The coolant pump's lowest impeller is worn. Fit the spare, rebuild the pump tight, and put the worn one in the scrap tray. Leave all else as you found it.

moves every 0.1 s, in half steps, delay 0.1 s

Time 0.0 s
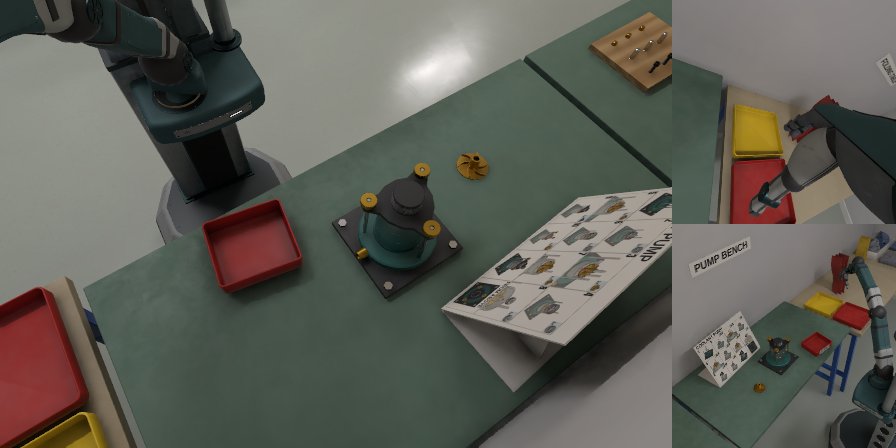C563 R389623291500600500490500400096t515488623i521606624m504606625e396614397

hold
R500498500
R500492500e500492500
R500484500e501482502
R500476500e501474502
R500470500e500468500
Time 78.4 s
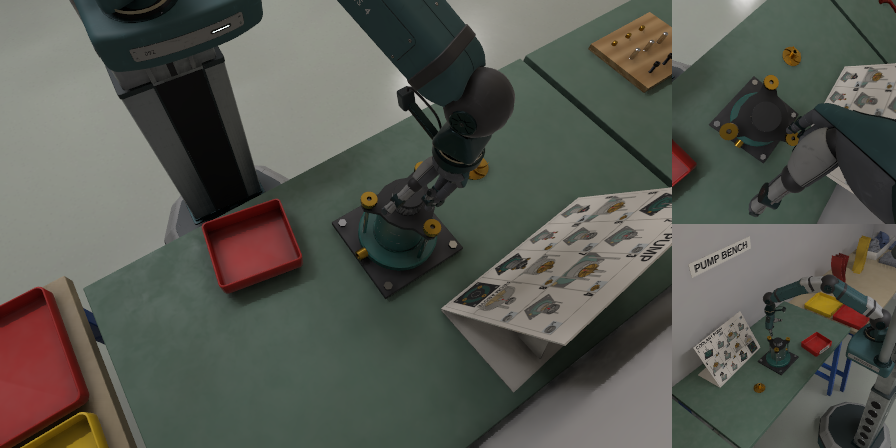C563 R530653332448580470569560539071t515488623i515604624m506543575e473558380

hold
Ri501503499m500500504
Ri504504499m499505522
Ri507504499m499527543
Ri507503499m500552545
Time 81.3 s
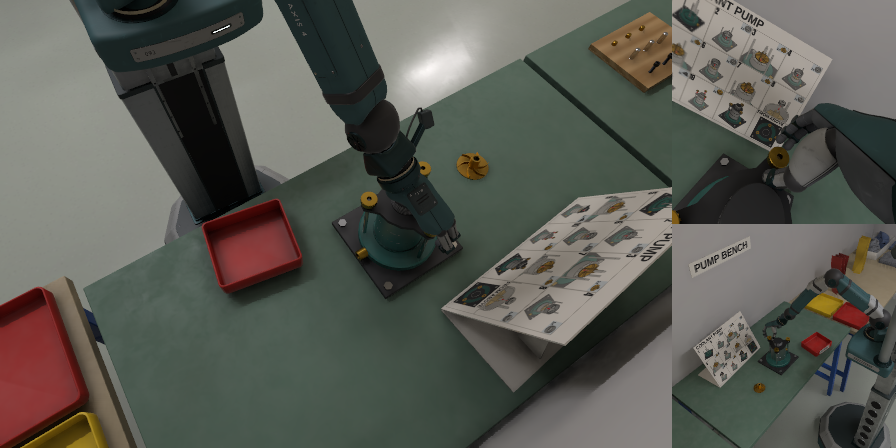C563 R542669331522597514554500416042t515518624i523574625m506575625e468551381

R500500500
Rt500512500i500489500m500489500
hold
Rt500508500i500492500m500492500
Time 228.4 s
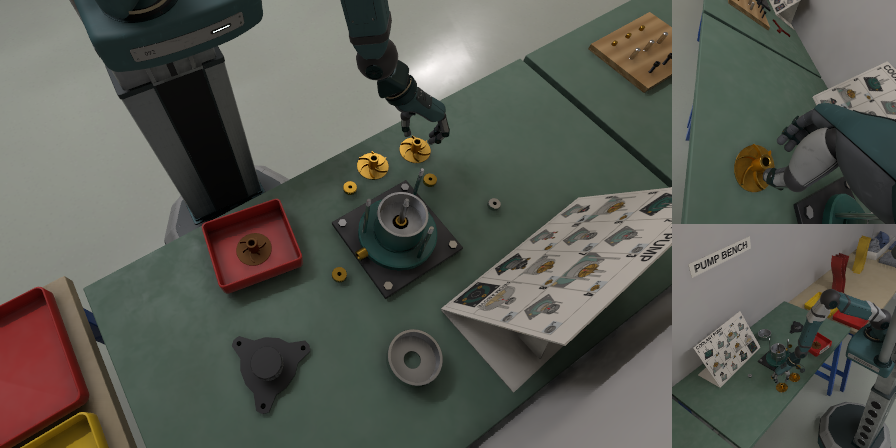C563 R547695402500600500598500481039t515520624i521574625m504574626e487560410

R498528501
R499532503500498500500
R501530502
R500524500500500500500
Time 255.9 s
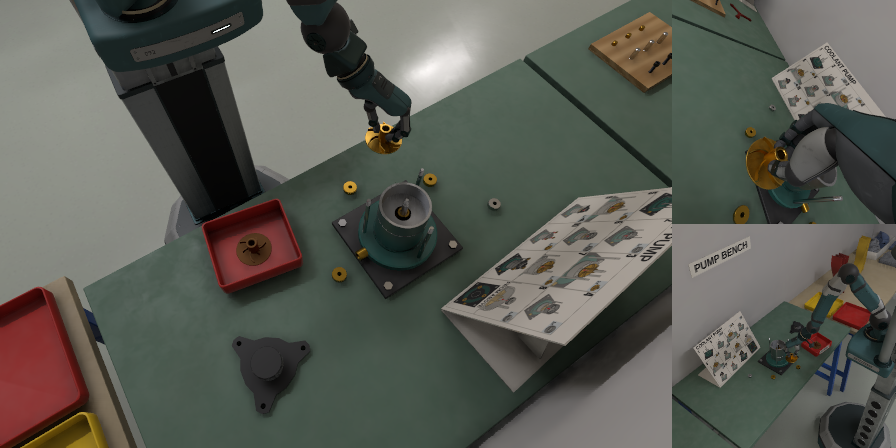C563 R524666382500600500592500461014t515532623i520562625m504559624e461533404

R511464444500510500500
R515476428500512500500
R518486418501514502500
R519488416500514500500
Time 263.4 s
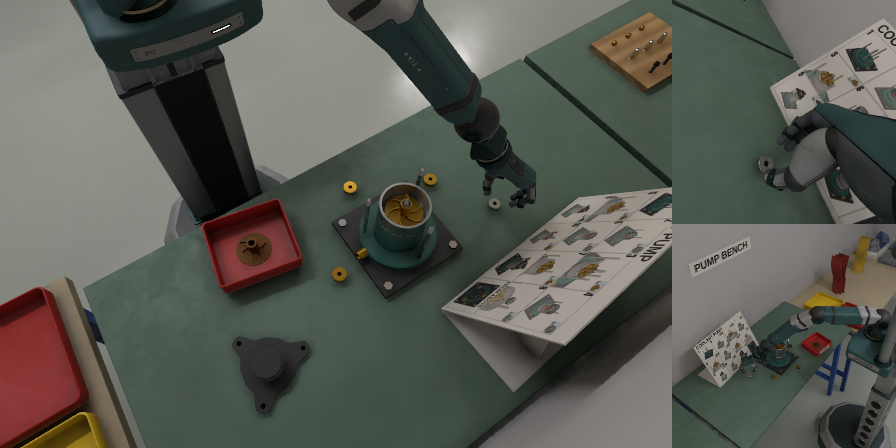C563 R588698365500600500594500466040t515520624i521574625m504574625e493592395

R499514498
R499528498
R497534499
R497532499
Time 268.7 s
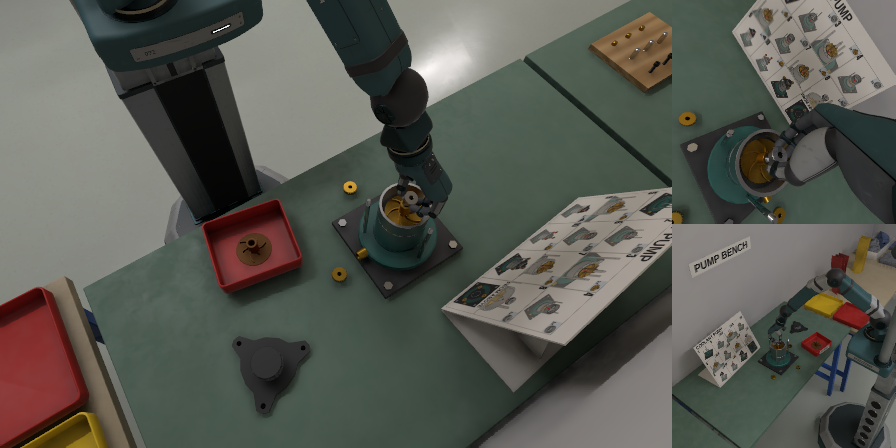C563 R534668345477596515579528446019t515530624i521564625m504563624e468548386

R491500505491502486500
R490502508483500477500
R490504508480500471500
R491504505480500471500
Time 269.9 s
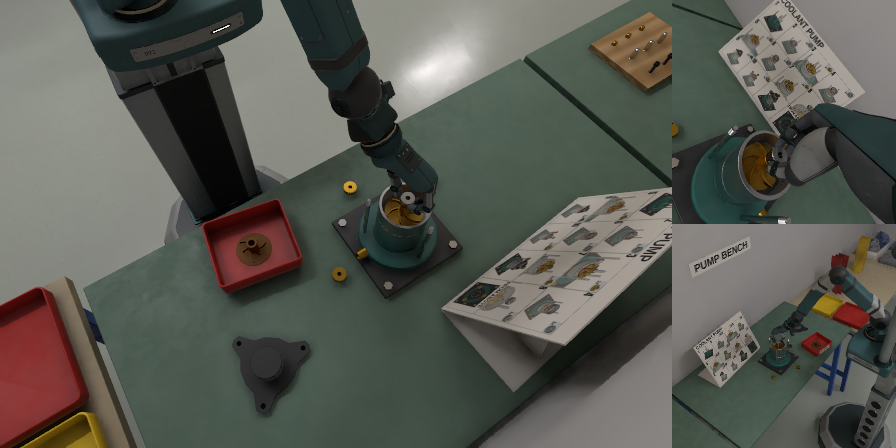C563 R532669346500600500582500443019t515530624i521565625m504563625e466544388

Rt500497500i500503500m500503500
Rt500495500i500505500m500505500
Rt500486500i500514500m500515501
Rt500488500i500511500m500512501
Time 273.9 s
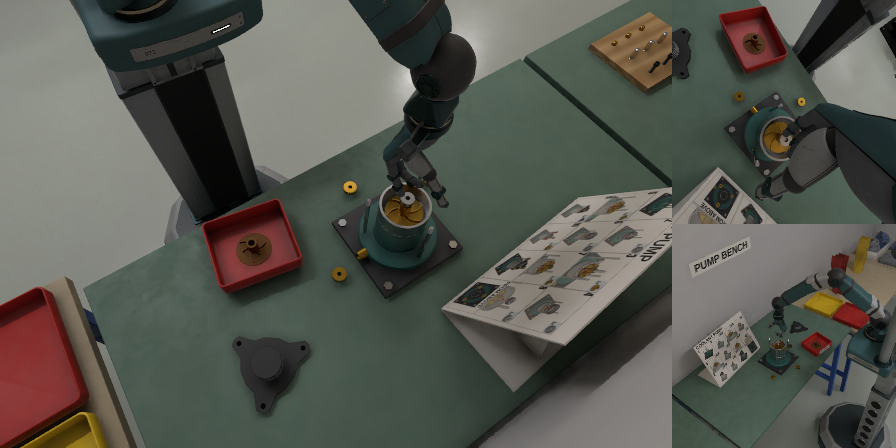C563 R535654339542580456445560558062t515497625i517599626m505550598e469547388

Rm501497485
Rm500500493
hold
R500508500
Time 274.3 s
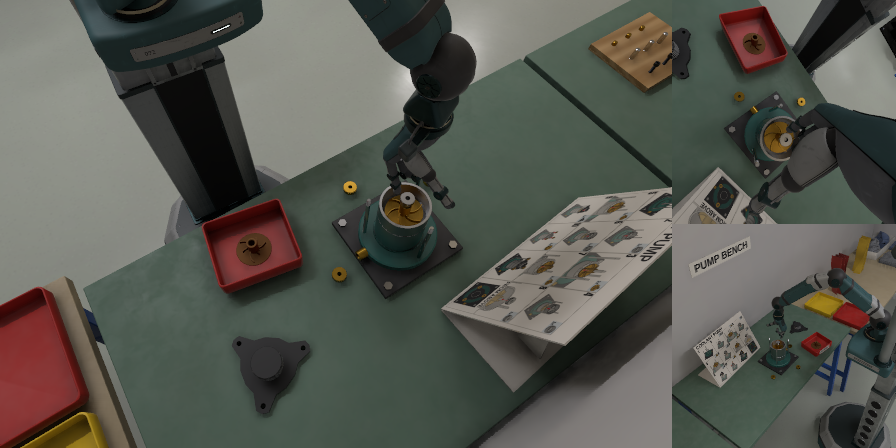C563 R535654339542580456445560558072t515488623i516606624m506544575e469547388

R499520498
R499530498
R499532498
R506526500
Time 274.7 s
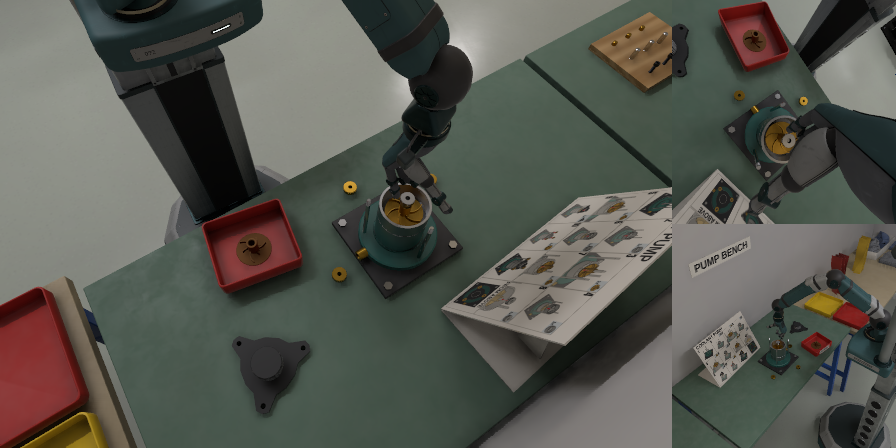C563 R535658338542580457445560558072t515488623i516606624m506544575e470549387

R519514499
R515506499500526500500
R496502495500574500500
R483502496499608498500i497497501
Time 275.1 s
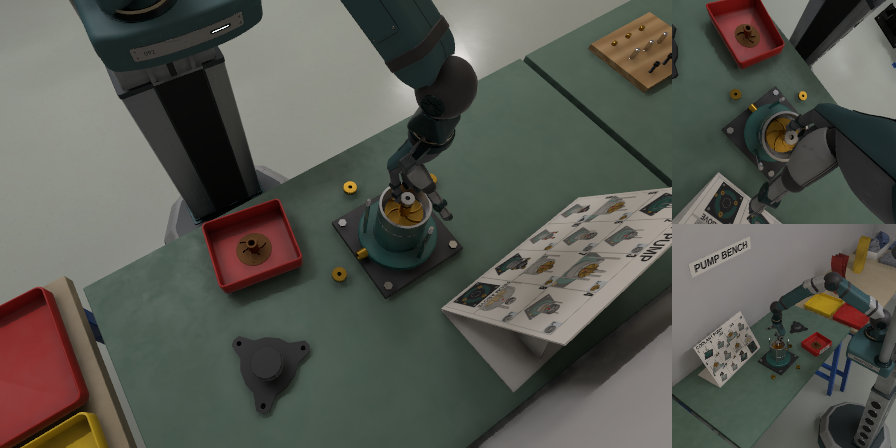C563 R536661338534580451453560565073t515488623i519608623m506544575e472552386

R480502499497620499500
R482502505499622498500i496496501
R485502506497622499500i496495501
R486500508497622499500i495495502
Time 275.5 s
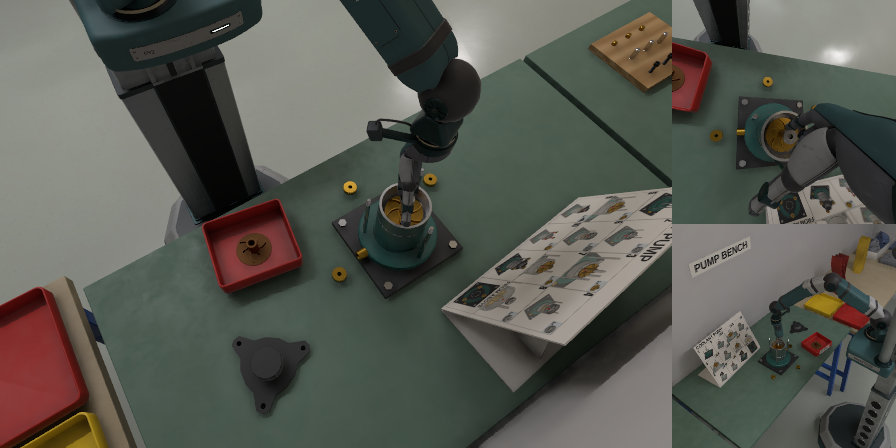C563 R529661338484580442519560578074t516488623i519609623m506544575e473553385

R487500511497622499500i495493502
R490500512497622497500
R490500514497622497500i494491502
R492502514499622498500
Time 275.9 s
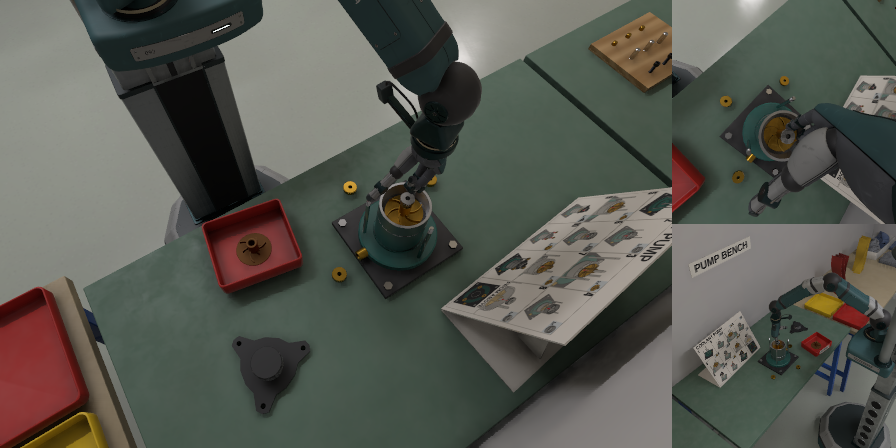C563 R525661344445580474572560534074t516488623i519609623m506544575e473554385

R494502513500622500500i493491502
R495500515500622500500i493490503
R496500519500624500500
R501500521500622500500i497490503
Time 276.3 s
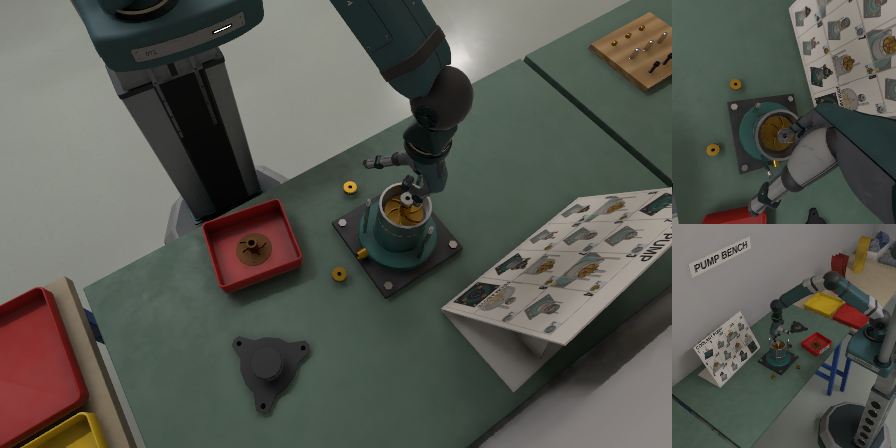C563 R526661349446580526572560465073t516488623i512608622m506544575e471552384

R510498522501620502500i500490503
R518500519501620502500i502490504
R521500516500622500500i503490504
R522500513500620500500i504489504
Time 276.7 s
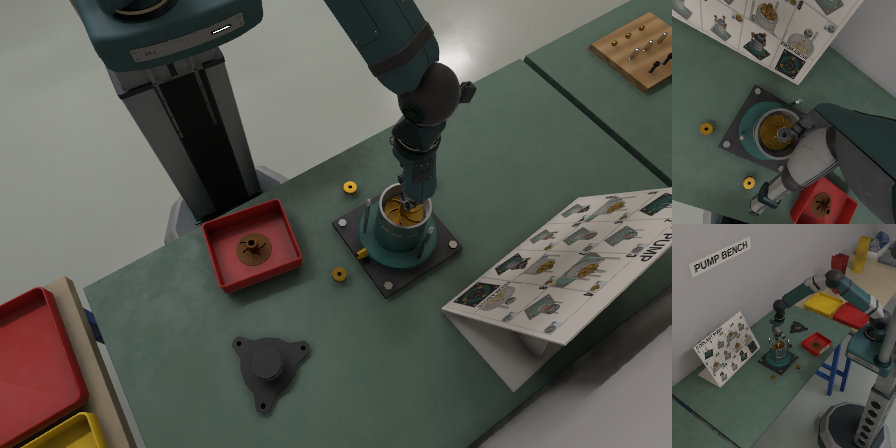C563 R530661353487580559518560422072t516488623i510606623m506544575e469550385

R523500510501620502500i504490504
R526502505501620502500i504489504
R527502498500620500500i504487505
R526502495500618500500i504486505
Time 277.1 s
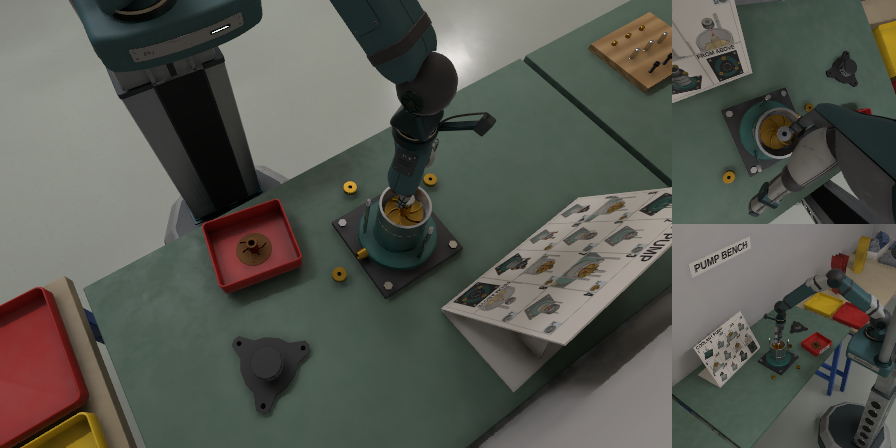C563 R537661353537580547450560437073t516488623i513609622m506544575e469548387

R525502488500618500500
R523502483500620500500i504485505
R520500473497620499500
R516498492497566497500i504485505
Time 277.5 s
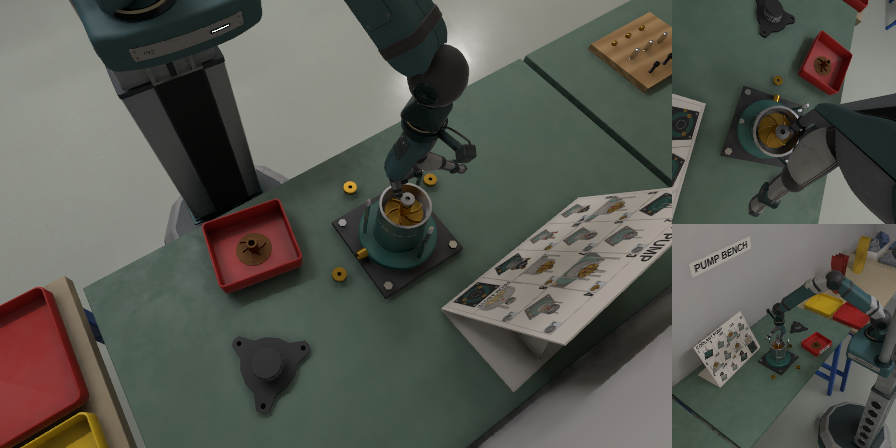C563 R541661348559581501419559500073t516488623i514607623m506544575e471549388

R516496530499470496500i503484505
R501492547499404496500
R476488537499382498500
R455488517500380500500i499508498
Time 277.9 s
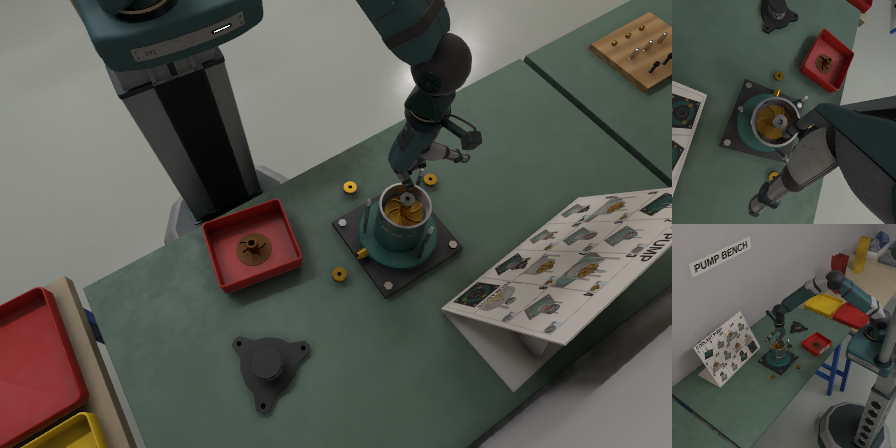C563 R541660355558580517423560478066t516488623i517593628m506544575e471548391

R451490501500380500500i498512497
R460494490500382500500i498512496
R467498480500380500500
R476500481500406500500
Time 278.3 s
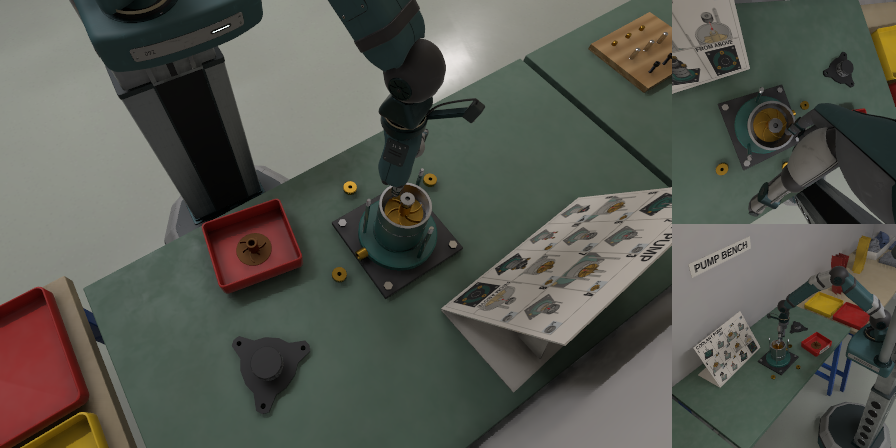C563 R531658356524580555468560427070t516488623i516601625m506544575e466544389

R488500490500454500500
hold
hold
hold
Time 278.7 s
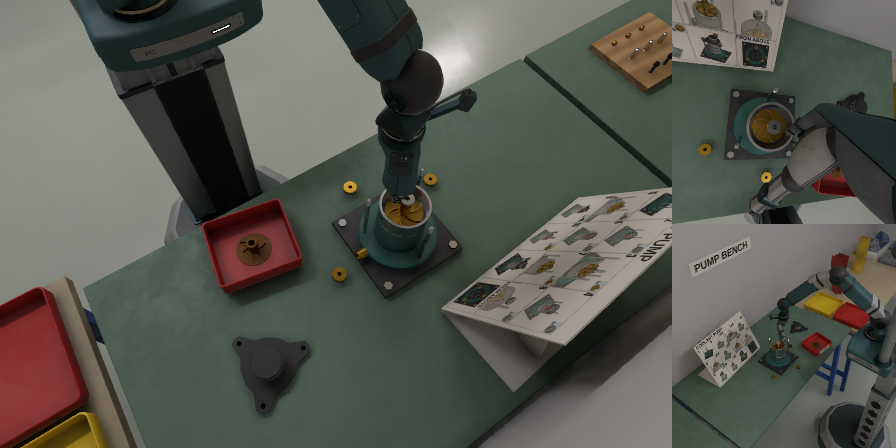C563 R528658354505580560493560420070t516488623i515601625m506544575e466545386

R497500486500452500500
R495500476500402500500
R500500472500382500500
R505500474500380500500
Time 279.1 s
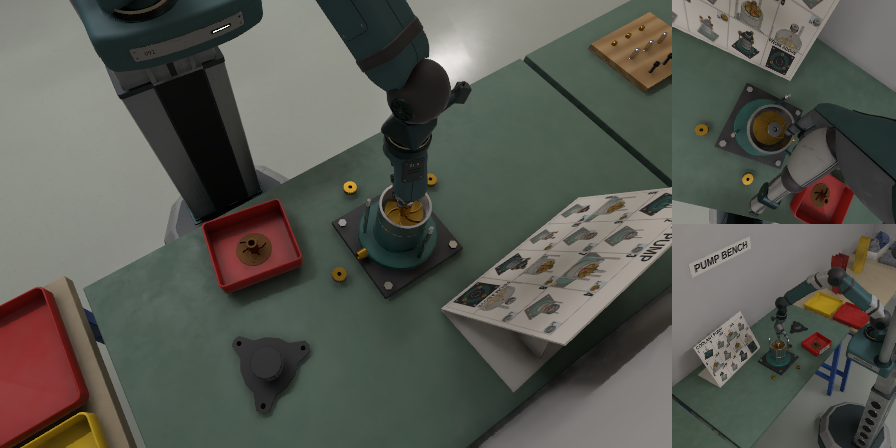C563 R526658351478580556529560426070t516488623i515601625m506544575e467547385

R509498479500382500500
R511498485500382500500
R514500492500382500500
R514502497500382500500
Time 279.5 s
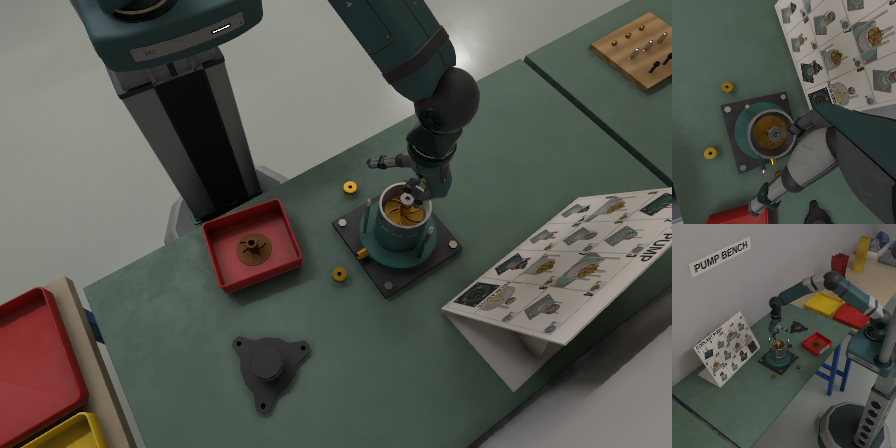C563 R527658345443580518576560476070t516488623i515601625m506544575e471553383

R511500500500380500500
R505498502500380500500
R499498503500382500500
R496500501500382500500
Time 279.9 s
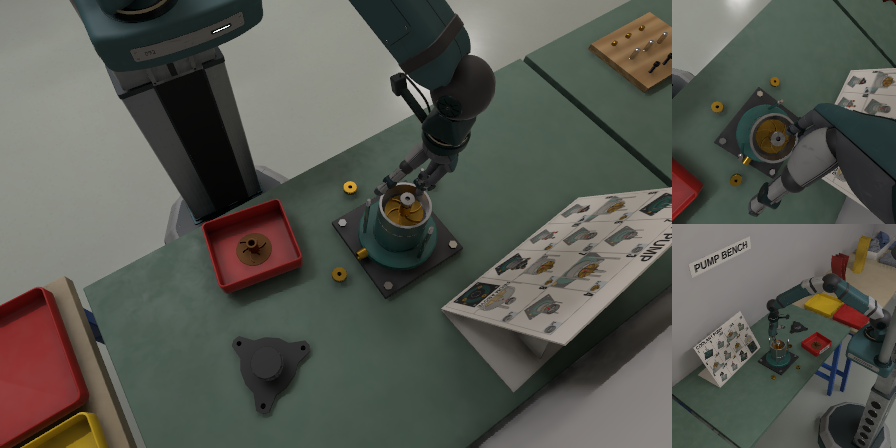C563 R529658343450580467567560544070t516488623i515601625m506544575e473554385

R497502497500382500500
R497502493500382500500
R500504489500382500500
R503510486500382500500
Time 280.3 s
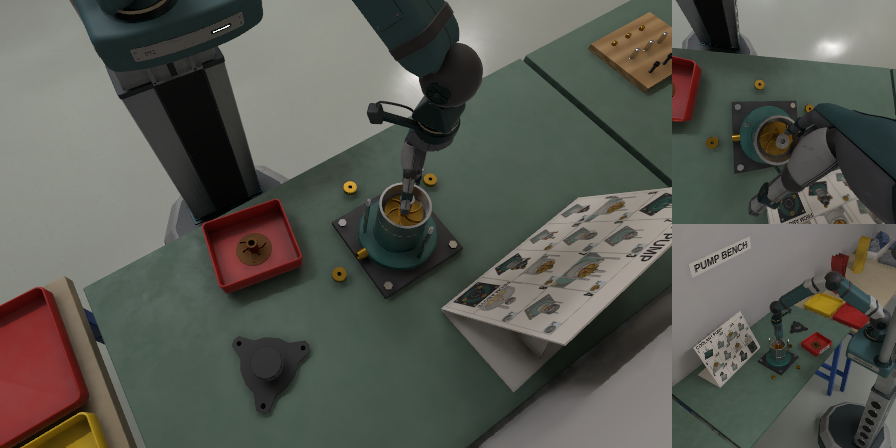C563 R530659341494580440508560579070t516488623i515601625m506544575e472550388

R511512483500380500500
R519510482500388500500
R526508490500430500500
R525504497500484500500i500505498
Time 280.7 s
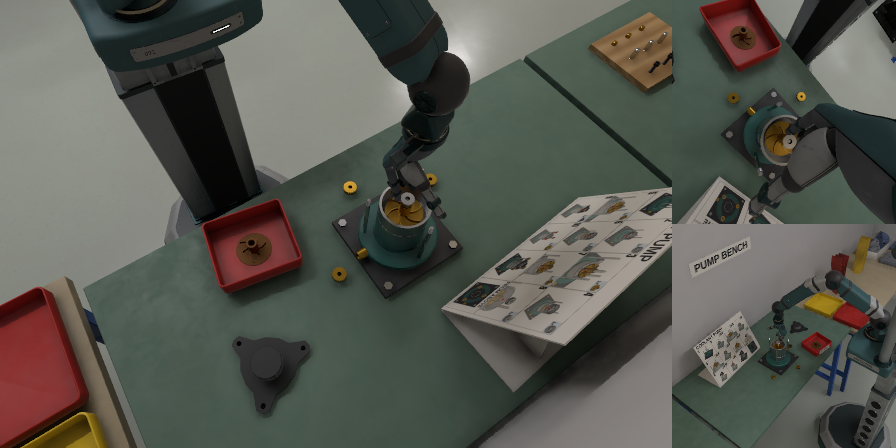C563 R535661339540580455447560560070t516488623i516602625m506544575e471550387

R511502496500546500500
R497502493499594498500i497502499
R488502496497616499500i497501499
R485502499497622499500i495500500
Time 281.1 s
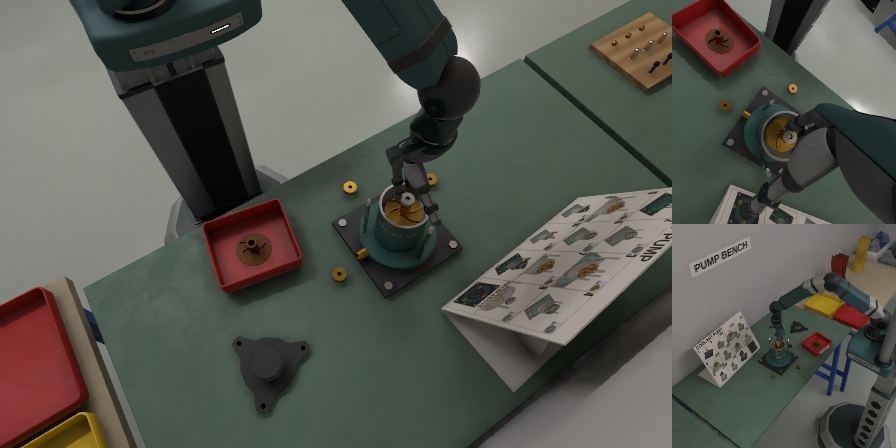C563 R533661337518581444474559576073t516488623i520607624m506544575e473553386

R484502504497624497500
R485502506497624497500i493498500
R486500509497624499500i493496501
R486500514497624499500i493494502
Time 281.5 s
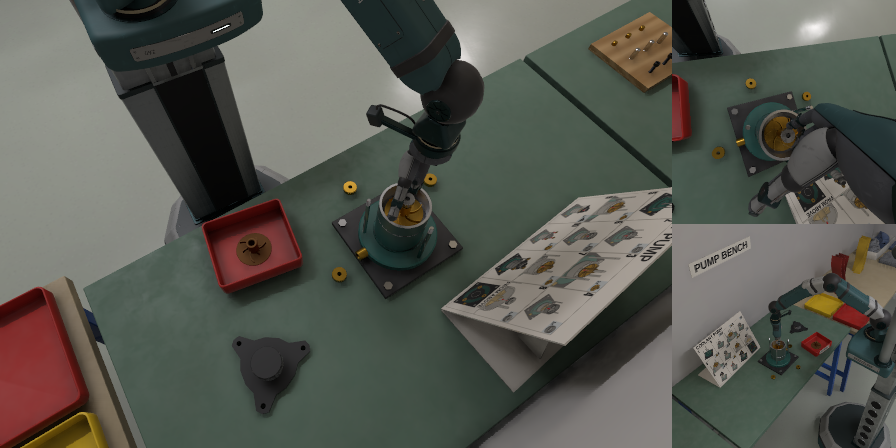C563 R527661340467580450542560568075t516488623i518611622m506544575e473554385

R489502517497624499500i493492502
R491500521497624499500i495491503
R495500521499624498500i497490503
R497500520499624498500i499490503
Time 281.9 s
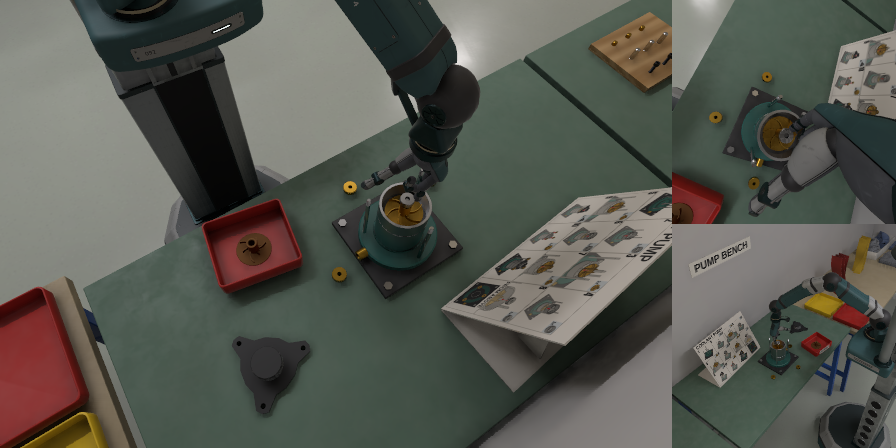C563 R525661346440580493579560509074t516488623i512610622m506544575e472553384

R501502521500622500500i500490504
R502502523501622502500
R506500521501622502500i501491503
R510500520500622500500i502490504
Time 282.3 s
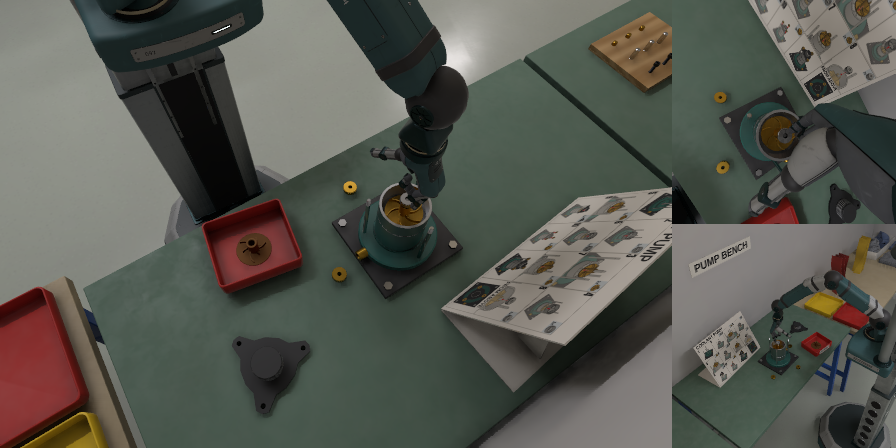C563 R527661351458580542557560443073t516488623i512608622m506544575e470551384

R517500517500622500500i502488504
R518500514501612502500i502488504
R511502513501572502500i502488504
R502502512501528502500i501487504
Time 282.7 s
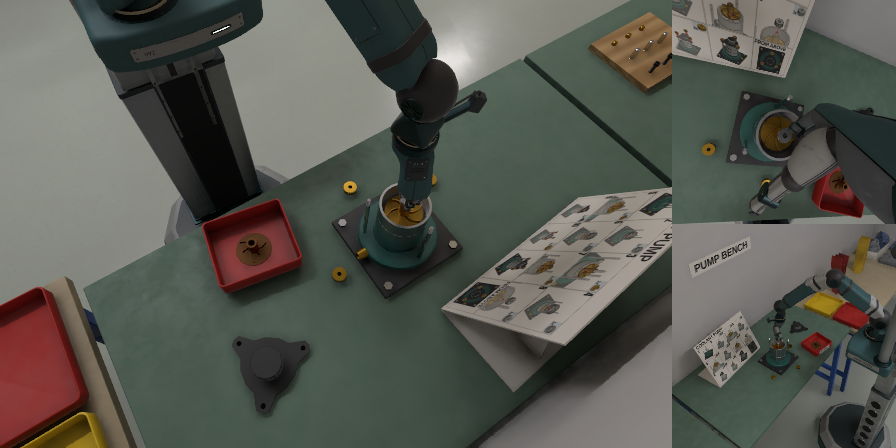C563 R532661354503580560498560420073t516488623i514608623m506544575e469549386

R501502513i501487504
Ri501486504
R502502512501506502500
R511502511501544502500i501485504
